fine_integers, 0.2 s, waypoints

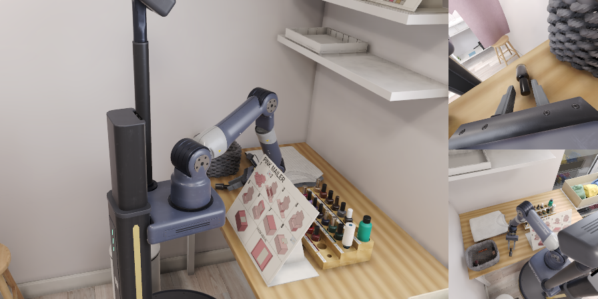R 350 228 28, -71 46 -53, 55 84 0, 36. Base. Camera -482 -1271 1034, 42 80 -44, 89 -45 4
35011,22786,2834,-6150,-20595,-3396,3614,0,0,0

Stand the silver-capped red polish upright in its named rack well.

35131,22820,3649,-6150,-20603,-3393,3614,7,3,0
